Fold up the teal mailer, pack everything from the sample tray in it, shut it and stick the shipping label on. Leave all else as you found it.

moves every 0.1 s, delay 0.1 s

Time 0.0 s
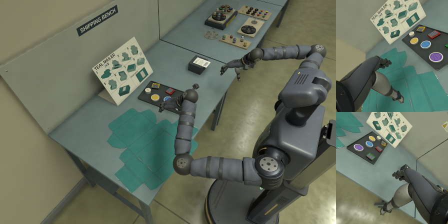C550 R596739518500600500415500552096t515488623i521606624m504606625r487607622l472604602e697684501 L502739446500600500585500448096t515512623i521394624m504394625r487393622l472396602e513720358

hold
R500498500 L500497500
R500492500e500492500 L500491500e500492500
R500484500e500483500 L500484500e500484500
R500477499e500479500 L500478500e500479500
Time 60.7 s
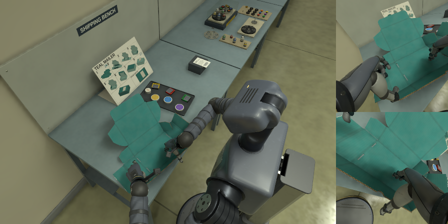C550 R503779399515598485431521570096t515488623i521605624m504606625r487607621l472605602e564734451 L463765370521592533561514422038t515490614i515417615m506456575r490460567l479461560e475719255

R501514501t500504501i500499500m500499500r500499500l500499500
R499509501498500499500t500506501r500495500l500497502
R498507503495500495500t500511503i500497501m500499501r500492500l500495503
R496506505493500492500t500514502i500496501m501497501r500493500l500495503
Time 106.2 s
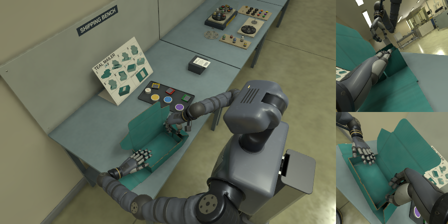C550 R503748424493600499403494522019t515528625i521562626m504562626r487562622l472562610e598719466 L460787385552580529441559444029t555396574i527357597m505346602r482355598l460376584e470728317

R520496528503483509500t502516495i499490497m500493498
R524497523503483509500t500505499i500497499m500498499 Ll497503503
R526497516503482509500t501513496i500494498m500497499
R524498511503482509500t499495502i500505501m500502501
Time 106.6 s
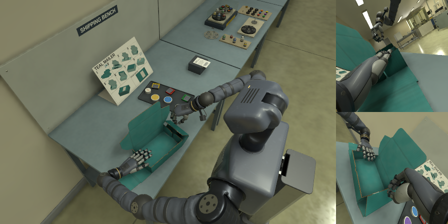C550 R513746435480598501402480495002t516539622i521555624m504557624r487560622l472562610e619686471 L460787385552580529442559444029t555396574i527357597m505346602r482355598l459376584e470728317

R520501509502482509500m500502501 Ll498504504
R515505513502482508500
R508509519502482508500t500497501 Ll499505504
R502513523503482509500
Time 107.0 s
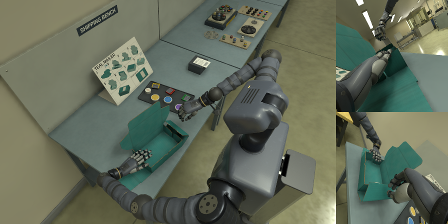C550 R520746440467594499411468467009t515535624i521559625m504559625r487560622l472562610e621666469 L460787385552580529442559444029t555396574i527357597m505346602r482355598l459377585e470728317

R499516523503482509500 Ll499504503
R496517521503482508500 Ll498502502
R496517520503482508500 Lt500501502l498501501
R497516518502487506500 Lt499501502
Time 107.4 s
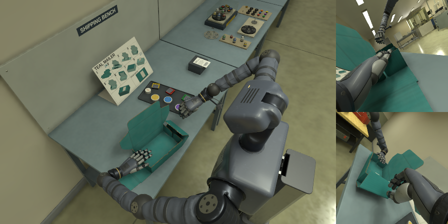C550 R520753450456589493429460443010t515534624i521559625m504559625r487560622l472562610e620675471 L460787385552580529442559444029t556396574i527357597m505346602r482355598l460379586e470728317

R498512514501494503500 Ll499501501
R498507508
R497503504 Lt498501502l499501501
Lt497500502
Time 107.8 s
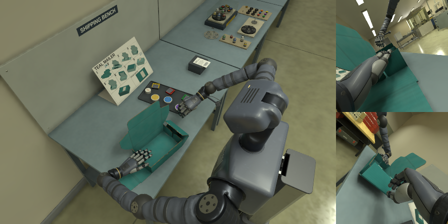C550 R519757455452587490436457436010t515534624i521559625m504559625r487560622l472562610e621683470 L460788385552580529442559444029t555396574i527357597m505346602r482355598l460378585e470728317

Lt497500502l499501502
Lt497500502l499501502
hold
Ll499504505
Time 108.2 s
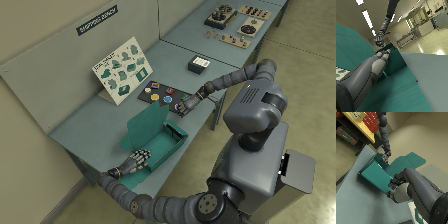C550 R519757455452587490436458436010t515534624i521559625m504559625r487560622l472562610e621683470 L460788385552580529442559444028t552395574i527357597m505346602r482355598l460376583e470728317

R498501500 Lt498500502
Ll499505506
Lt500501501
Lt498501501
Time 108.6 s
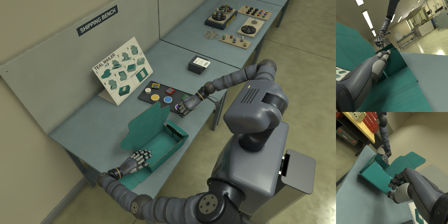C550 R519758454452587490436458436010t515534624i521559625m504559625r487560622l472562610e621683470 L460787385552580529441559444028t552395575i527357597m505346602r482355598l460377585e470728317

Lt499501501
hold
Rt500501500m500499500r500498500l500498500 Lt499500501
R493502499t500505500i500497500m500495500r500494500l500494500 Lt498499501
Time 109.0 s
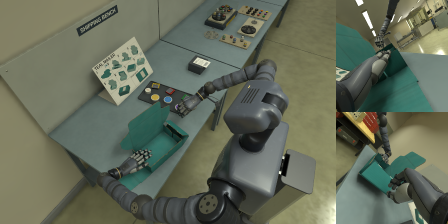C550 R519758455452587490436458436009t515535624i521559625m504559625r487560622l472562610e621683470 L460787385552580530441559444029t551395575i527357597m505346602r482355598l460377586e470728317

R485504497l500494500 Ll498503503
R485517496t500505500i500496500m500495500r500494500l501494500 Lt499500500
R493536496t500504500i500496500m500495500r500495500l501496500 Lt498500500
R500547495t500504500i500496500 Lt499500500l498504504
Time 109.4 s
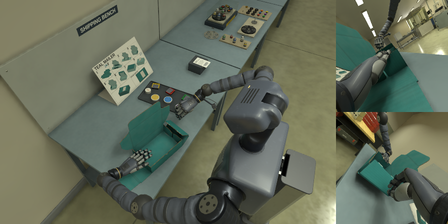C550 R514766453453587490436458436000t515540624i521555625m504552625r487552622l473554610e620697468 L460787385552580529441559444028t551395574i527357597m505346602r482355598l460377585e470728317

R502547495i500496500 Lt501501500
R499533494498500502500t500505498i500498499m500498499 Lt502501500
R493513492494500506500t502519492i500491496m500495497
R489502490492500508500t502521491i500490496m500494497
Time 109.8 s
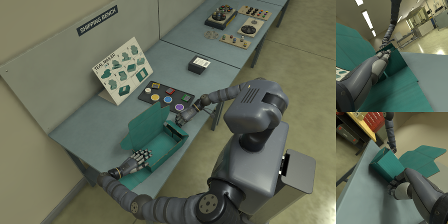C550 R514779450449585486438452438000t515544624i521553625m504550625r487550622l473553610e619711463 L460787385552580529441559444028t552395574i527357597m505346602r482355598l460378586e470728317

R488500489491500508500t501510496i500495498m500498499
R489497491493500507500t501501500i499498499m501500500 Lt499500501
R490493492495500505500i499499499 Ll499503503
R490490491t500502499
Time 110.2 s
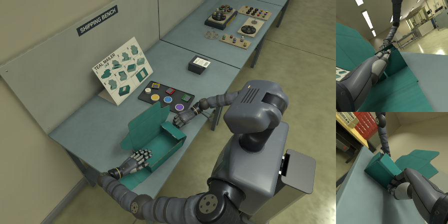C550 R509777445440577477444439444000t515544624i521554625m504550625r487550622l473553610e618719459 L460787385552580529441559444028t552395574i527357597m505346602r482355598l460378586e470728317

R489490490i500498500 Lt498500502
R489493490499500501500 Lt499501502
R489495490497500502500
R492495493497500502500t500502499i500498499m500501500r500501500 Lt499501501
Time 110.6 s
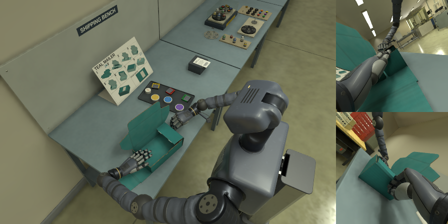C550 R505774441438575475445437446000t515543624i521554626m505549625r487550622l473553610e616720459 L460788385552580529441559444028t552395574i527357597m505346602r482355598l460378585e470728317

R498495499498500502500t499500500i500499500m500502501r500502500l500501500 Lt497500501
R502494503t500491501i500506500m499509501r500510500l500508500
R502494504499500501500t500492501i500505500m499506501r500505500l499507500 Lt498500501
R502495504499500501500t500491500i500508500m500510500r500508500l500507500
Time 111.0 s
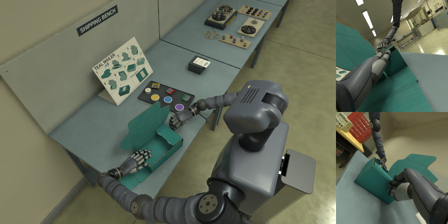C550 R505771441437573474446434447004t515537624i521556625m504555625r487557622l473559610e617720459 L460788385552580529441559444028t550395574i527357597m505346602r483355598l460378585e470728317

R503495504499500501500t500495500i500508500l500504500 Lt499500501
R502495503499500501500t500493500i499508500m500508500r500508500l500507500
R500497502498500501500t500496500i500504500r500505500l500505500
R500497502498500501500t500492500i500506500m500507500r500508500l500508500
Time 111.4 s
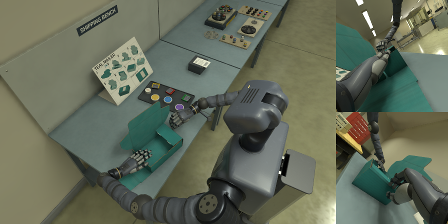C550 R506769442435571472448432448020t515530624i521565625m504564625r487565622l472566610e618719459 L460788385552580529441559444028t550395575i527357597m505346602r483355598l460378585e470728317

R500497502498500502500t500496500i500503500m500504500r500503500l500504500
R500497501t500492500i500507500m500507500r500507500l500508500
R499498501499500501500t500497500i500503500m500503500r500503500l500502500
R499497501498500501500t500492500i500507500m500507500r500508500l500507499
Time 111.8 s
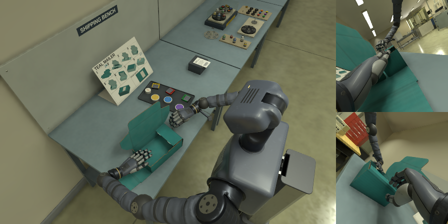C550 R506767442434569471449430450034t515522624i521572625m504571625r487572622l472574610e619719458 L460788385552580529441559444028t550395575i527357597m505346602r482355598l460378585e470728317

R499498501498500502500t500498500i500502500m500503500r500503500l500502499 Lt499500500
R496497498496500504500t500495500i500504500m500504500r500504500l500505500
R491496492493500507500
R486498487494500505500t500498500m500502500
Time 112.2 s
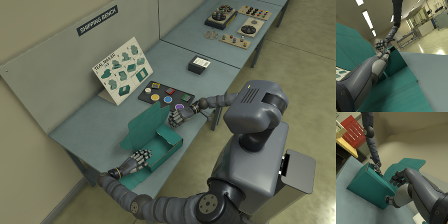C550 R505765441429562467454424454044t515517624i521576625m504576625r487577622l472579609e618723456 L460788385552580529441559444028t550395574i527357597m505346602r482355598l460378585e470728317

R483500484499500501500
R484501486505501496500t500498500i500502500m500502500r500502500l500502500
R490503491510502492500t500499500i500501500m500501500r500501500l500500499
R494502494513502491500t501498500i500503500m500503500r500503500l500502500
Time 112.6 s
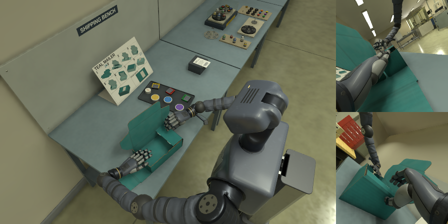C550 R499766435432567471450429451048t514515624i521578625m504578625r487578622l472580609e615723457 L460788385552580529441558444028t550395574i527357597m505346602r482355598l460378585e470728317

R494503493513502491500i500501500m500501500r500501500l500501500
R494503494513502491500t502498500i500502500m500503500r500503500l500503500 L501506499497500498500
R495504495514502490500m500501500r500501500 L501508498
R496504496512502492500t502499500i500503500m500502500r500503500l500503500 L501509498
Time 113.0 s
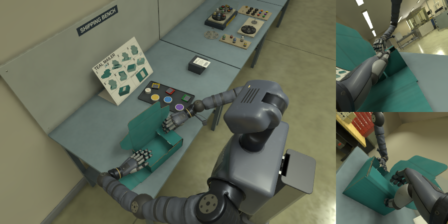C550 R497767433442581489439449439055t514511624i521580625m504580625r487581622l472583609e611712466 L460788385553580529442559444028t549394574i527357597m505346602r482355598l460377584e471728318

R497502498508501495500t502500500i500502500 L501509498496500499500
R498501499505500497500t502501500e493489507
R497502498504500497500 L502509497
R497503496505501496500t501502501 L502510497496500498500
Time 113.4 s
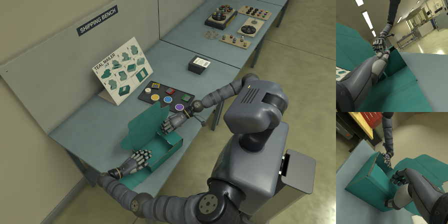C550 R497768433447585498436459435057t516510624i521582625m504581625r487583622l472585609e606705471 L460788385553580529441559444027t549394573i527357597m505346602r482355598l460376584e471728318

R497501499505501497500t501503501 Ll499504506
R499501502503501498500 L502510497t500501502l499505506
R500501502t500505500
Rt499506500i500496500m500498500r500493500l500493500e502502499 Ll499508509
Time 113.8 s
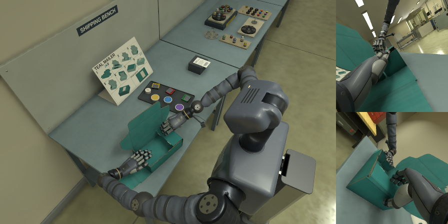C550 R497768433450586503434464434056t516511625i521582625m504581625r487583622l472585609e600696475 L460788385553579530441560445027t548394574i527357597m505346602r482355598l460375583e471728319

Rt499512498i500492499m500496499e505508497 Lt500501502l499508509
Rt500515498i500491499m500495499e507511496
Rt500509499i500496500m500498500e510516494 Ll499508509
Rt500508499i500496500m500497500r500496500l500496500e514522491 Lt500501502
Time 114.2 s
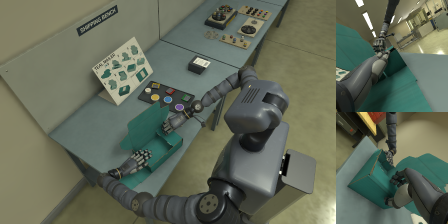C550 R497768433450586503433464435046t515516624i521576625m504577625r487576622l472578609e600697475 L460788385553579530441560445027t548394574i527357597m505346602r482355598l459376584e471728319

Rt500504499i500498500e517528488
R498502500t500504500i500501500m500499500e514524489 Lt500501502l500508509
R497501500t501502500e509517492
Rt501501500e508515492 Ll500509509
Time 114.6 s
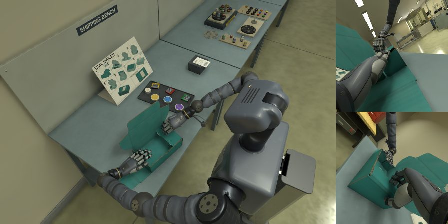C550 R497768433450587503434464434047t515514624i521575625m504575625r487572622l472574609e606706470 L460788385553579530441560445027t548394575i527357597m505346602r482355598l459376584e471728318

Rt500502500m500501500e508517490
Rt500502500e509519489
Rt500499500i500506500m500506500r500510500l501507500e509520488 Lt501501501l500507508
Re508521486
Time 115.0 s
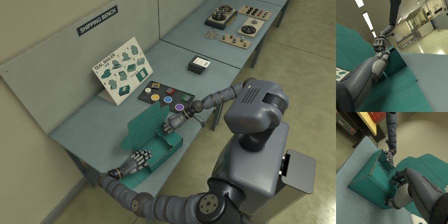C550 R497768433450587503434464434050t515512624i521577625m504578625r487575622l472576609e610714466 L460788385553579530441560445027t548394575i527357597m505346602r482355598l460377585e471728318

Rl500507500e508522484
Rl500504500e507524482 Ll500510510
R498503499505500497500i500501500m500501500l500503500e501520486 Ll500511511
R496507497512500492500r500501500l500502500 Lt500500501
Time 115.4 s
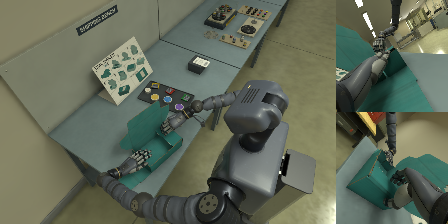C550 R497769433451587506433467433056t515511624i521582625m504582625r487582622l473584609e612723459 L460788385553579530441560446028t549395575i527357597m505346602r482355598l460378587e471728318

R495506499512501492500 Ll500507507
Rt500501500
Lt502501500l500506506
Ri500500501
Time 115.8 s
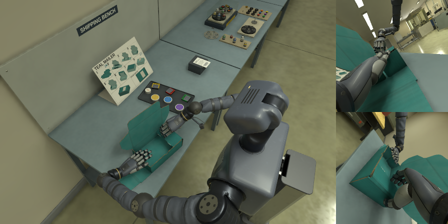C550 R497770432458589515431479431057t515511624i521583625m504582625r487583622l473585609e609726458 L460788385553579530441560445027t549394575i527357597m505346602r482355598l460378586e471728318

L503512498494500498500t503502500
Rt499501500 Lt504502501l500506507
Ri500499500 Lt503501501l499506507
Lt502501501l499507507
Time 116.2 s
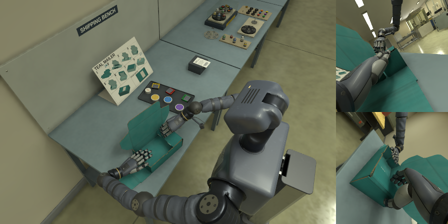C550 R497770432458589515431479431057t515511624i521583626m504582625r487583622l473585609e609726458 L460788385553579530441560446028t552395574i527357597m505346602r482355598l461375583e471728319

Ri500499500 Lt500501501l499509510
Ri500498500 Lt498500501l499511511
L503513496t499500501
R498502500501500499500i500496500m500498501r500498500l500497500 Ll498509509
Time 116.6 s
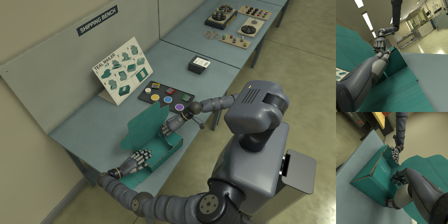C550 R497770432458589515431479431056t515511624i521583626m504582625r487583622l473585609e609726458 L460788385553579530441560446028t551395574i527357597m505346602r482355598l461378586e471728319

R498505501504500496500t501512499i500494499m500497500r500495500l500495500 Ll498506506
R498508501506500493500t502526496i500488499m500494499 Lt500501502l498506506
R497510501506500492500t504538490i500482497m500491498l500498500 Ll499506506
R496511500506500492500t504536489i500483497m500492498
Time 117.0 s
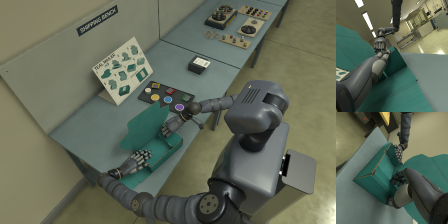C550 R497773434465591522429490430036t514523623i521572625m504576624r487578622l473580609e606728457 L460788385553579530441560445028t551394574i527357597m505346602r482355598l460377585e471728319

R495511499505500491500t504533489i500483496m500489498r500496500l500496500 Lt499501502
R493513497505500491500t504526491i500489497r500491500l500491500
R492514497504500492500t504520494i500494499m500496500
R493512499503499493500t503511498i500497500m500497501r500492500l500492500
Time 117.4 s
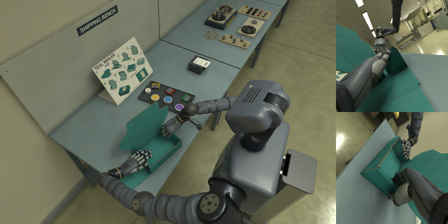C550 R498776435477592531428505430012t514536620i521560622m504565622r487570622l473572609e600731456 L460788385553579530441560445028t551395574i527357597m505346602r482355598l459377585e471728319

R494512500501499494500t502508499i500501501m500500501 Lt498501502
R495512501500500496500t501506499i500502501 Ll500506507
R496511502498500498500t501503499i500504501m500502501
R497510503497500500500i500501501 Lt498500502
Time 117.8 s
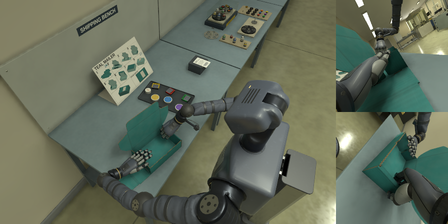C550 R497780435483594531429510430015t515534622i521563624m504565624r487566622l473568609e597733456 L460788385553579530441560445028t550395574i527357597m505346602r482355598l460376584e471728319

R497510504496500501500t501510497i500496499m500499500 Ll500508508
R498509504496500502500t501516494i499491497m500497499
R499506504498500503500t503525489i499486495m501494498 Lt500501502
R499504503499500503500t503523489 Lt502502502l500507507
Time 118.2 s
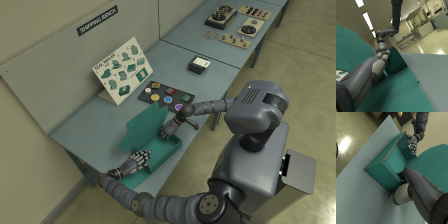C550 R497783437480594527429505430006t515540620i520560623m504563623r487566622l473568609e599732456 L460788385553579530441560445027t549394574i527357597m505346602r482355598l460378585e471728319

R497503502500500503500t503523489i500486495m500493498r500496500l500496500 Lt503502502l500507507
R497503502500500503500t503523489i500484494m500493498r500495500l500495500 Ll499507507
R497502502500500504500i499483494 Lt503502501l499507507
R498503502500500503500t503524489i499482494m500492498r500497499l500497500
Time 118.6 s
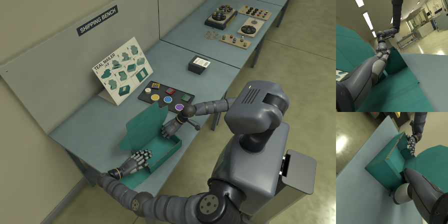C550 R498783437475593527429501430004t515542620i521560623m504561623r487562622l473563609e602732455 L460788385553579530442560445028t551394575i527357597m505346602r482355598l460379586e471728319

R498503502502500503500i499482493r500497499e504497501 Lt504503501
R498503503503500503500t503525488i499481492m500491497r501493498l500497500e504497501 Lt502502502
hold
Rt503527487i498480492m501489496l500497500
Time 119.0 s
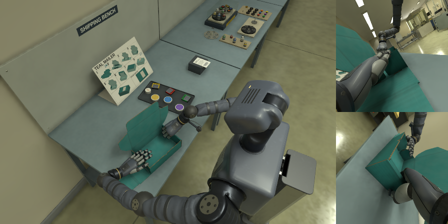C550 R498783437471591529429500430003t515542621i521559624m504560624r487560622l472561610e604731456 L460788385553579530442560445028t551395574i527357597m505346602r482355598l460379586e471727319

Lt500501502
Rt503527486m500490495l501497499
Rt502525487i501484493l501498499 L502510498t500501502l499506507
R496503505497500497500t501519491i501487495m500492496r500496498 L502502498t499500502
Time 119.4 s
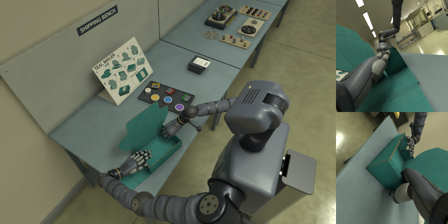C550 R498783437471592528429500429003t514541621i520559624m504560624r487560622l472560609e603731456 L460788384553579529442560445028t550395575i527357597m505346602r482355598l460378586e471728319

R495503506494500494500t500515494i501489496m501494497r500496499 L502493499495499499500t499500501l500505506
R496503505494501493500t500512495i500491497r500497499l501499500 L503484502495498502500t503501500l501505505
R498503503495501494500t500510497i500490497m500495498r501498499 L505477505497496505500t503500499
R499504503495501495500t499509497i499491497m500496498 L507473507498494506500t505501499l501498498
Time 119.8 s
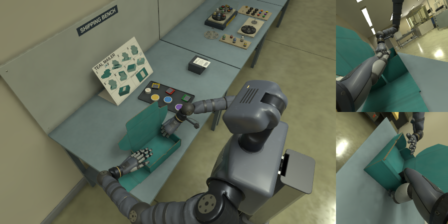C550 R496783438479596521429500429004t514540622i521559624m504559624r487559622l473560609e600730457 L461781385549583527441554440029t552396576i527357597m505346602r482355598l460384592e469730305

R499504503496501496500t499508497i499492497r500499500 L507471507498493509500l500495495e495496464
Rt499508497i499493497r500501500l499500500 L508469508498490513500t502500499l500495494e494492461
Rm500497499 L510467509498487516500l500496495e495490462
R501503502i500494498 L516467512498486519500e494486468
